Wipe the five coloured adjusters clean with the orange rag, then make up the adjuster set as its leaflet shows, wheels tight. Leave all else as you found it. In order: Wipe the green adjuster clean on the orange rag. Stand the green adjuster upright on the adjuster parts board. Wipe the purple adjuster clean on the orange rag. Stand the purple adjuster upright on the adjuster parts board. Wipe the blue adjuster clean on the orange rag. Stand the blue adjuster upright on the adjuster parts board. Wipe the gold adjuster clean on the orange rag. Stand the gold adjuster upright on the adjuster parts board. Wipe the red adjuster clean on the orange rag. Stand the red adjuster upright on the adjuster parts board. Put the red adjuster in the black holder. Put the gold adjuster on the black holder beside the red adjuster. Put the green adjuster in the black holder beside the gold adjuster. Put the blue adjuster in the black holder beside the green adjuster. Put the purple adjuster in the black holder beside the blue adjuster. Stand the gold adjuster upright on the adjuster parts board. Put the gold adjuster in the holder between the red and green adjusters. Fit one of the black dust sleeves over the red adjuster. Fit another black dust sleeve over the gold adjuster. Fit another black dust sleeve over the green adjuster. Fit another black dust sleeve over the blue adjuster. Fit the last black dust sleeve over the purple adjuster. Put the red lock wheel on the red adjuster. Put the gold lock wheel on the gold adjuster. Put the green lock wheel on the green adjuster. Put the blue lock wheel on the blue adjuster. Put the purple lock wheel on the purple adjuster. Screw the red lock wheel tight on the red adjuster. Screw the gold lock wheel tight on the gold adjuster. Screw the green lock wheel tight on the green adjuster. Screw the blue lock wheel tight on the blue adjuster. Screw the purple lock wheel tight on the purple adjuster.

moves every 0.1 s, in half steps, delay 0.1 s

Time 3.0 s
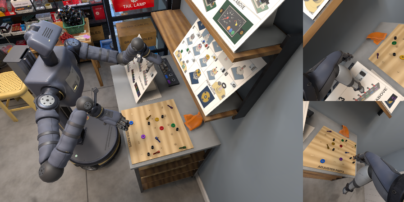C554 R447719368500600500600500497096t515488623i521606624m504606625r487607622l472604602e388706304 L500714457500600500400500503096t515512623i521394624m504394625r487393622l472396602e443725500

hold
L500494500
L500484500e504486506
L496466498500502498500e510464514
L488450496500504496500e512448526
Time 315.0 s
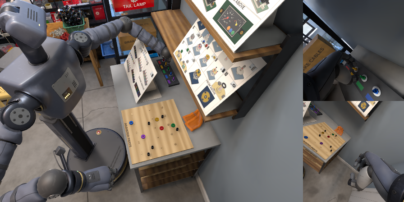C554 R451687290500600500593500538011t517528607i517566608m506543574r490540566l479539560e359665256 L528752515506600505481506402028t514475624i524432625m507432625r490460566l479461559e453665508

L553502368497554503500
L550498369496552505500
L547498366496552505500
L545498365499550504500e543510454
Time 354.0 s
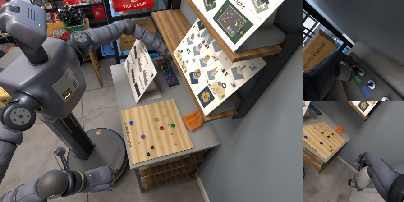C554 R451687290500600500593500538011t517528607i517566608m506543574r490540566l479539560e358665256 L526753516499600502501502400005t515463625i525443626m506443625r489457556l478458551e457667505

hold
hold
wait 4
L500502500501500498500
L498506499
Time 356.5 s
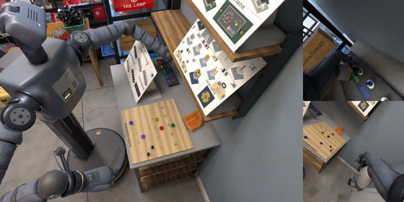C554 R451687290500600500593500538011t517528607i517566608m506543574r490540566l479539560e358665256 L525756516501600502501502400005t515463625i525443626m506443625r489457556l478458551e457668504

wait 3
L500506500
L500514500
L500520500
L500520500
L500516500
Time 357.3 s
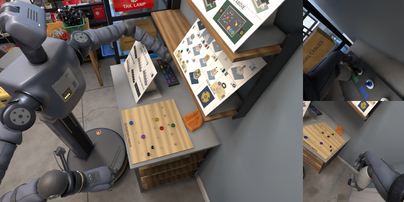C554 R451687290500600500593500538011t517528607i517566608m506543574r490540566l479539560e358665256 L525759516501600502501502400005t515463625i525443626m506443625r489457556l478458551e457670503

L500510500
hold
hold
hold
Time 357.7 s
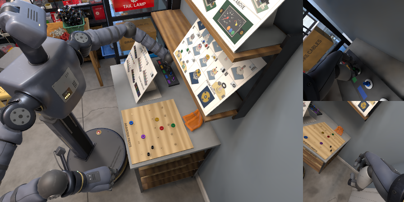C554 R451687290500600500593500538011t517528607i517566608m506543574r490540566l479539560e358665256 L525761516501600502501502400005t515463625i525443626m506443625r489457556l478458551e458670503

Lt501493498i499504499m500503499
Lt500499500i500501500m500501500
Lt500502500i500498500m500498500
Lt500503500i500497500m500497500
Lt500503500i500496500m500496500
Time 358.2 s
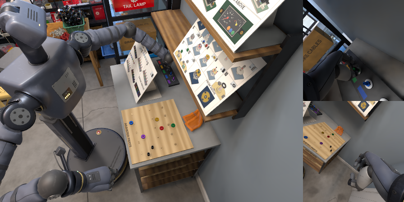C554 R451687290500600500593500538011t517528607i517566608m506543574r490540566l479539560e358665256 L525761516501600502501502400009t515465625i525441626m506441626r489457556l478458551e458670503

Lt500508500i500493500m500492500r500501502l500501502
Lt500508499i499493499r500500504l500500503
Lt500505499i499495499r500501504l500501503
Li499498500r501503504l501503504
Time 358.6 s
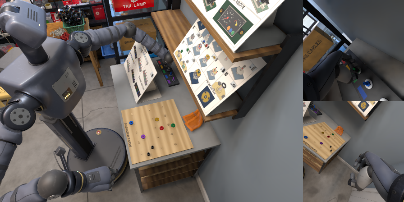C554 R451687290500600500593500538011t517528607i517566608m506543574r490540566l479539560e358665256 L525761516501600502501502400024t515473624i524433625m506434626r490457559l478459554e458670503

Lr501503504l501502504
Lr500501504l500500502
Lr500499504l500500502
Lr500500502
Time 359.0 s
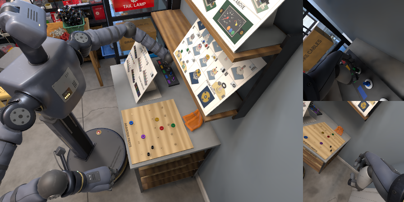C554 R451687290500600500593500538011t517528607i517566608m506543574r490540566l479539560e358665256 L525761516501600502501502400025t515473624i524433626m506433626r490460564l478461557e458670503

Lr500500502l501500502
hold
L500498500t500502500i500499500m500498500
L500494500
L500486500t500501500
L500474500
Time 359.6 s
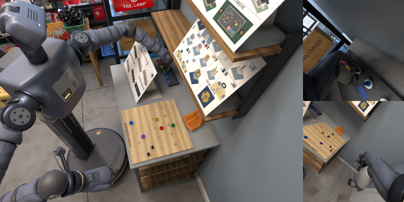C554 R451687290500600500593500538011t517528607i517566608m506543574r490540566l479539560e358665256 L525760516501600502501502400028t515475624i524432626m506432626r490460566l479461559e457670503

L501464492500502500500
L501458479500504500500
L505460457500510500500
L510468431500516500500e508484496
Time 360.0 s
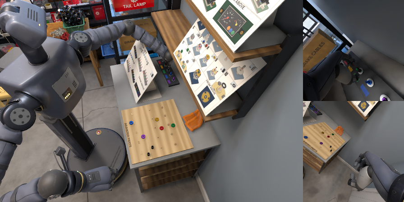C554 R451687290500600500593500538011t517528607i517566608m506543574r490540566l479539560e358665256 L526752513501600502498502400028t515475624i524432626m506432626r490460566l479461559e456666505

L514482405500522500500
L514492386499524502500
L517500378499526502500
L518500377498528499500
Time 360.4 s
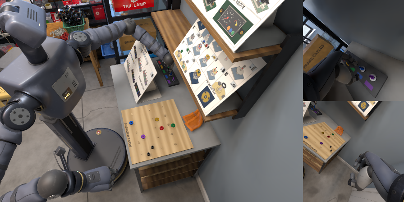C554 R451687290500600500593500538011t517528607i517566608m506543574r490540566l479539560e358665256 L529749492501600502482502402028t515475624i524432626m506432626r490460566l479461559e461667500

L518502377498530499500e537506458
L518502377499530502500
L521498373500528500500
L521498373500528500500
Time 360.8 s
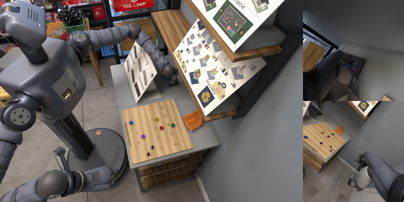C554 R451687290500600500593500538011t517528607i517566608m506543574r490540566l479539560e358665256 L532749465501600502462502408028t515475624i524432626m506432626r490460566l479461559e469669490

L518500375500528500500
L513500377498528499500e536508432
L500500379497528501500e530504436
L484500381499530502500e523506442
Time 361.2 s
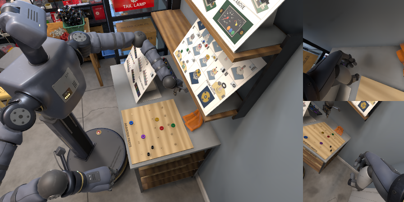C554 R451687290500600500593500538011t517528607i517566608m506543574r490540566l479539560e359665256 L536749438501600501443501418028t515475624i524432626m506432626r490460566l479461559e477671476

L464500384500530500500e516510451
L447500389500528500500e515506452
L438500390498528499500
L436500389498528499500
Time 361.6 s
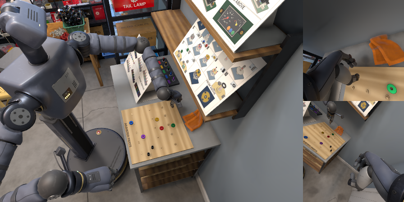C554 R451687290500600500593500538011t517528607i517566608m506543574r490540566l479539560e359665256 L527749414501600501427501432028t515475624i524432626m506432626r490460566l479461559e480673465

L436498389499528502500
L436498389499528502500e510508433
L436500389499530502500e507506428
L438500390500530500500e504508425
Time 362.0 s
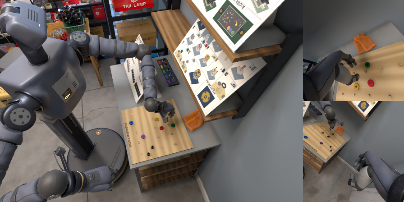C554 R451687290500600500593500538011t517528607i517566608m506543574r490540566l479539560e359665256 L514749390501600500414500448028t515475624i524432626m506432626r490460566l479461559e482675451

L439504394500528500500e499512423
L442512398500526500500e493516421
L446522408499524502500e488520423
L454534421499520502500e484524434
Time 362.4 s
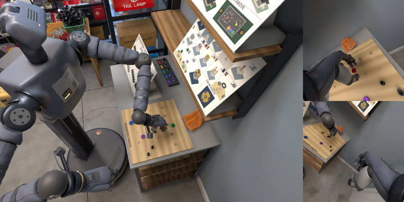C554 R451687290500600500593500538011t517528607i517566608m506543574r490540566l479539560e358665256 L501750367500600500406500467028t515475624i524432626m506432626r490460566l479461559e480679434

L466538441498516499500e483526449
L478536462498510499500e485522467
L488528481e490514481
L496516494500502500500
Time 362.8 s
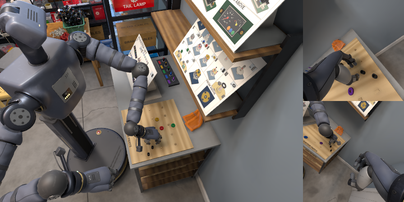C554 R451687290500600500593500538011t517528607i517566608m506543574r490540566l479539560e358665256 L495758356500600500403500476028t515475624i524432626m506432626r490460566l479461559e477683426

L498508499
hold
hold
hold
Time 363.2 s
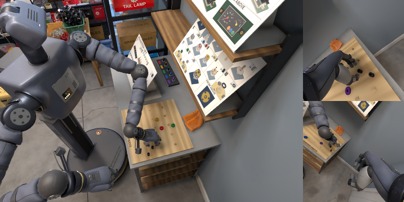C554 R451687290500600500593500538011t517528607i517566608m506543574r490540566l479539560e358665256 L494759356500600500403500477028t515475624i524432626m506432626r490460566l479461559e477684425

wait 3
L500508500
L500518500
L500530500
L501536498
L500530500
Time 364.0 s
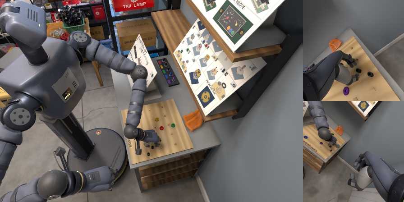C554 R451687290500600500593500538011t517528607i517566608m506543574r490540566l479539560e358665256 L494764356500600500403500477028t515475624i524432626m506432626r490460566l479461559e475687425

L500516500
L500506500
hold
hold
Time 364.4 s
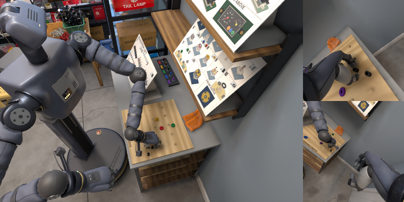C554 R451687290500600500593500538011t517528607i517566608m506543574r490540566l479539560e358665256 L494767355500600500403500477028t515475624i524432626m506432626r490460566l479461559e475688424

hold
Lt500495500i500506500m500506500
hold
Lt500495500i500506500m500506500
Lt500496500i500506500m500506500
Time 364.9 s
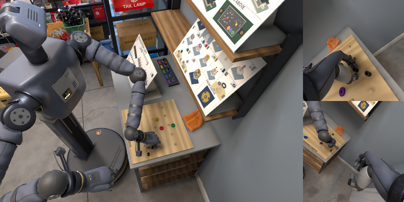C554 R451687290500600500593500538011t517528607i517566608m506543574r490540566l479539560e358665256 L494767355500600500403500477017t515470624i524438626m506437626r490460566l479461559e475688424

Lt500496500i500506500m500506500
Lt500496500i500506499m500506499
Lt500496500i500507499m500506499
Lt500501500i500506500m500506500
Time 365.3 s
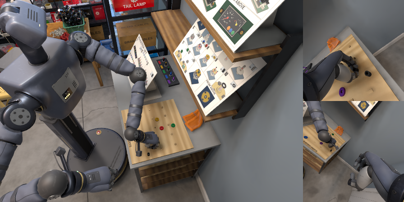C554 R451687290500600500593500538011t517528607i517566608m506543574r490540566l479539560e358665256 L494767355500600500403500477008t515467625i524444625m506444625r490460566l479461559e475688424

Lt500496499i499501500m500501500
Lt501491497i498502498m500502498r500500498l500500499
Lt502485496i498503498m499503497r500500497l500500497
Lt501488496i499505498
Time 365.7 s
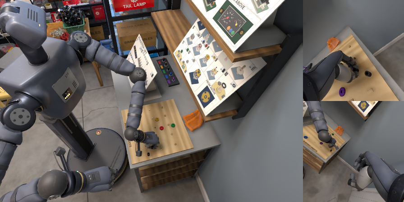C554 R451687290500600500593500538011t517528607i517566608m506543574r490540566l479539560e358665256 L494767355500600500403500477006t515465624i524444626m506444625r490460565l479460558e475688424

Lt501489497i499507498m500505498r500500497l501500497
L500498500r500500497l501499498
L499494502m500506497l501499498
L501484503r500500497l500500498
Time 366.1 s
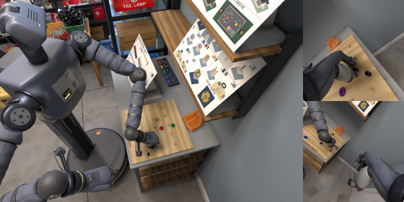C554 R451687290500600500593500538011t517528607i517566608m506543574r490540566l479539560e358665256 L494767355500600500403500477005t515465624i524445626m507444625r490460561l479460555e475688424

L504468508
L510452519500498500500r500499497l500500498e519470524
L519440535e526460539
L529440553498498499500e527458559
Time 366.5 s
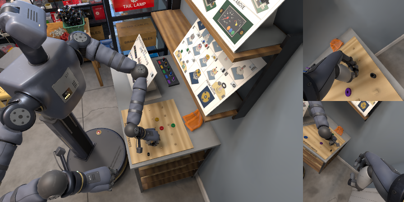C554 R451687290500600500593500538011t517528607i517566608m506543574r490540566l479539560e358665256 L496758359501600500403501476005t515465624i524445626m506445625r490459558l479460553e478682429

L541452575499496497500m500505498r499499498l500499499e523464577
L549468593501494498500e515470587
L556484604501490498500e508474595
L558494609501488498500e500480592
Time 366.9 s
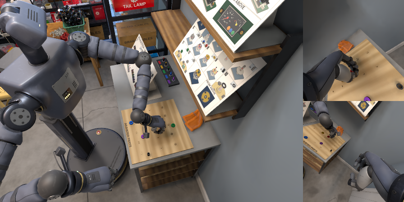C554 R451687290500600500593500538011t517528607i517566608m506543574r490540566l479539560e358665256 L507750378502600500404502472005t515465624i524445626m507444625r490458556l478459552e482675447

L560500609501488498500r500498499l500499499e495482590
L562500610500488500500e490482584
L562500610500486500500e486484578
L560498609500484500500e484482573
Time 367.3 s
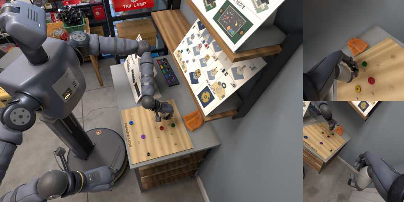C554 R451687290500600500593500538011t517528607i517566608m506543574r490540566l479539560e358665256 L520750401503600500407502463005t515465624i524445626m507445625r490457556l478458551e480672466

L560498609500482500500e483482564
L563496608502482501500
L563496606502480501500
L559498605500476500500
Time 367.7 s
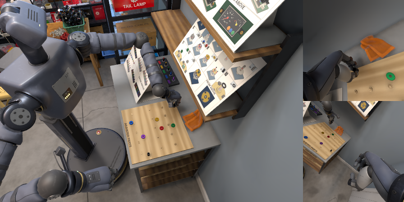C554 R451687290500600500593500538011t517528607i517566608m506543574r490540566l479539560e359665256 L533749424502600501413502450005t515465624i524445626m507445625r490457556l478458551e476669478

L557500606500472500500e487490529
L546498606500470500500e488486527
L531496607500468500500
L510498612500466500500
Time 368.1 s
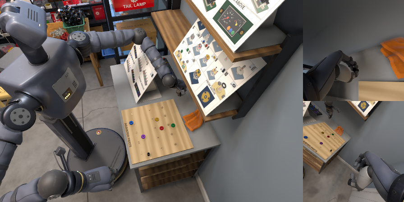C554 R451687290500600500593500538011t517528607i517566608m506543574r490540566l479539560e358665256 L543749447501600501426502433005t515465624i524445626m507445625r490457556l478458551e473667484

L488496613500466500500
L473496614500468500500
L466496615500468500500e464488553
L464498617500466500500e460486551
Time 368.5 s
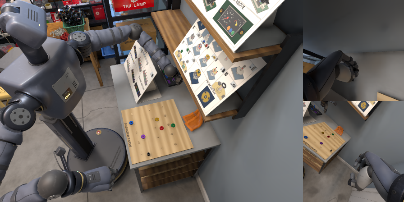C554 R451687290500600500593500538011t517528607i517566608m506543574r490540566l479539560e358665256 L538749472501600501444501417005t515465624i524445626m507445625r490457556l478458551e466666495

L462498614501468498500e459486549
L467504607500468500500e465490538
L476514600499468502500
L484520584499472504500
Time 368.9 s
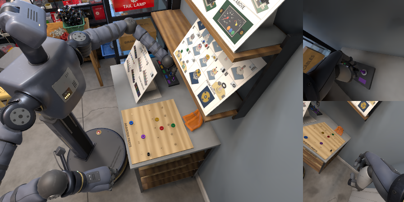C554 R451687290500600500593500538011t517528607i517566608m506543574r490540566l479539560e358665256 L531750495501600500466501406005t515465624i524445626m507445625r490457556l478458551e459664504

L491522559499482502500
L496516533499490502500
L499510515
L499504504
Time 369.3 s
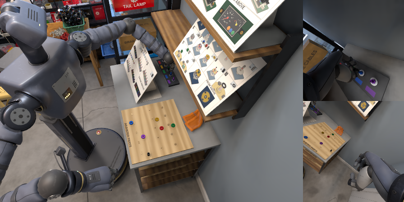C554 R451687290500600500593500538011t517528607i517566608m506543574r490540566l479539560e358665256 L530753503500600500475499403005t515465624i524445626m507445625r490457556l478458551e458665504

hold
hold
hold
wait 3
L498504495501500496500
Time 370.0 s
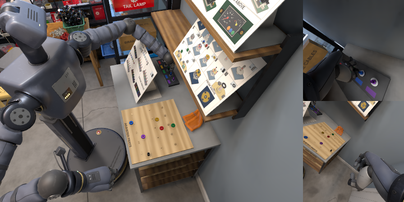C554 R451687290500600500593500538011t517528607i517566608m506543574r490540566l479539560e358665256 L530753504500600500475500403005t515465624i524445626m507445625r490457556l478458551e458665504

L496506492505500493500
L498504495
hold
hold
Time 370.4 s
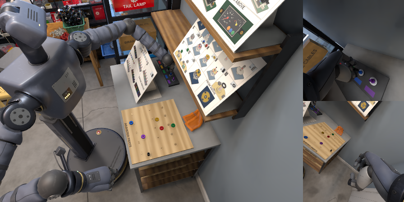C554 R451687290500600500593500538011t517528607i517566608m506543574r490540566l479539560e358665256 L530754502502600502475502403005t515465624i524445626m507445625r490457556l478458551e458666504

L500500500
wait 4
L498500499
L498502499
L499504502
L499506502
L500506500
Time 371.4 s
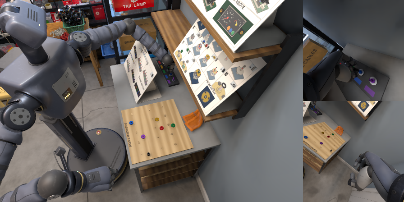C554 R451687290500600500593500538011t517528607i517566608m506543574r490540566l479539560e358665256 L530755503503600502475502403005t515465624i524445626m507445625r490457556l478458551e458666504

L501506498
L498504499
L498502499
hold
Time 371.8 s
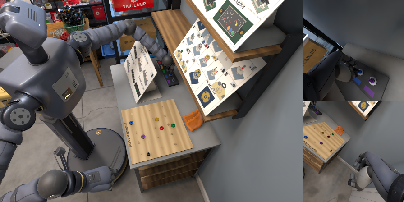C554 R451687290500600500593500538011t517528607i517566608m506543574r490540566l479539560e358665256 L530756503502600502475502403005t515465624i524445626m507445625r490457556l478458551e458666504

hold
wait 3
L500500500
hold
Lt502489497i498507497m499504498
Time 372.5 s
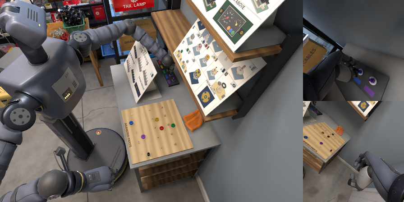C554 R451687290500600500593500538011t517528607i517566608m506543574r490540566l479539560e358665256 L530756502503600502475502403005t515465624i524445626m507445625r490457556l478458551e458666504

hold
hold
L500506500
L500514500
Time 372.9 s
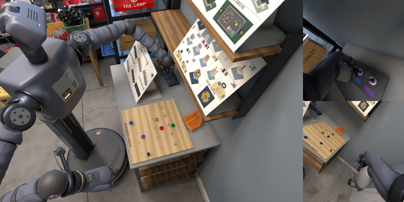C554 R451687290500600500593500538011t517528607i517566608m506543574r490540566l479539560e358665256 L530757502502600502475502403005t515465624i524445625m506445625r490457556l478458551e458667503

L500520500
L500520500
L500516500
L499510502
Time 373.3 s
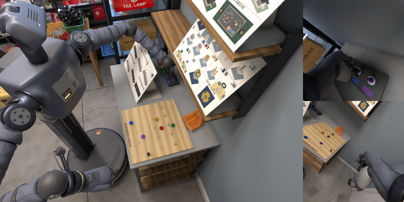C554 R451687290500600500593500538011t517528607i517566608m506543574r490540566l479539560e358665256 L530761502502600502475502403005t515465624i524445625m506445625r490457556l478458551e459668502

L499504502
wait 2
Lt501495499i499504499m500502500
Lt500499500i500501500m500501500
Lt500501500i500498500m500498500
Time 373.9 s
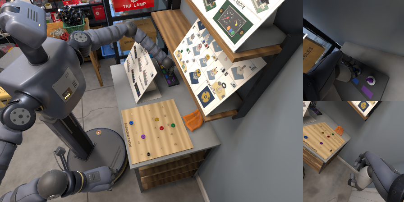C554 R451687290500600500593500538011t517528607i517566608m506543574r490540566l479539560e358665256 L530761503502600502475502403006t515465624i524444626m506444626r490457556l478458551e459669502

Lt500503500i500497500m500497500
Lt500504500i500496500m500496500
Lt500507500i500491500m500491500r500501502l500501501
Lt500505500m500492500r500504504l501503503
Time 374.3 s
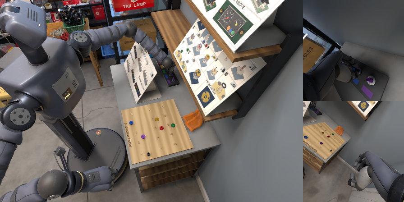C554 R451687290500600500593500538011t517528607i517566608m506543574r490540566l479539560e358665256 L530761503502600502475502403013t515469625i524441626m506441626r490457556l478458551e459669502

Lr500501505l500502504
Lr500501503l501502506
Lr500499504
Lr500500504l501500504
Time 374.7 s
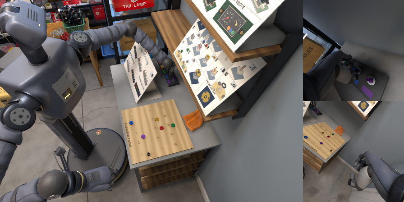C554 R451687290500600500593500538011t517528607i517566608m506543574r490540566l479539560e358665256 L530761503502600502475502403024t515473625i524434626m506434626r490459561l478461556e459669502

Ll500500502
Lr500500502l500500502
hold
Lr500501501
Lr500501501
hold
Lt500501500i500498500m501498500
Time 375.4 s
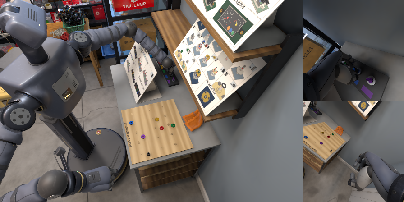C554 R451687290500600500593500538011t517528607i517566608m506543574r490540566l479539560e358665256 L530761503502600502475502403025t515473625i524433626m506434626r490460566l478461560e459669502

L498496499
L498486499
L501474498
L502464494
L503458486500504500500
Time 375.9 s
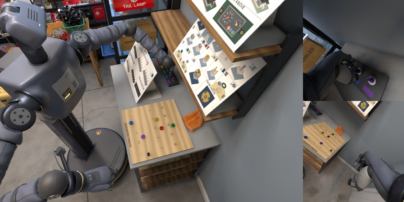C554 R451687290500600500593500538011t517528607i517566608m506543574r490540566l479539560e358665256 L530757502503600502475502403027t515474625i524432626m507432626r490460566l478461560e458667503

L508460467500508500500e504480501
L517468442500514500500
L524480417499518502500
L529490398499522502500
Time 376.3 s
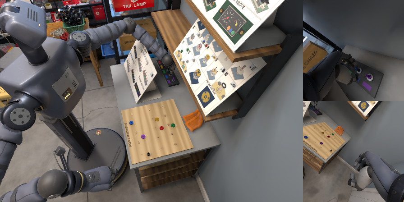C554 R451687290500600500593500538011t517528607i517566608m506543574r490540566l479539560e358665256 L532750493503600502467502405027t515474625i524432626m507432626r490460566l478461560e460664502

L533496386500526500500
L535498383500528500500e543508448
L532500384500528500500e545504442
L531500386500526500500
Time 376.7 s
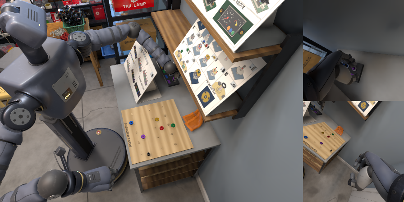C554 R451687290500600500593500538011t517528607i517566608m506543574r490540566l479539560e358665256 L539749469502600501450502413027t515474625i524432626m507432626r490460566l478461560e469666491

L522500387500526500500
L509498388500526500500
L489500391499528502500
L469500393497528501500e517502466
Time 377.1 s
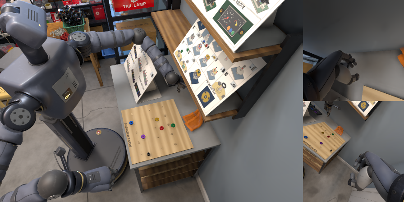C554 R451687290500600500593500538011t517528607i517566608m506543574r490540566l479539560e359665256 L543749445502600501434502425027t515474625i524432626m507432626r490460566l478461560e475669480

L454500394498526499500e514502469
L445500395500526500500e515502465
L441502395499526502500
L440500397500526500500
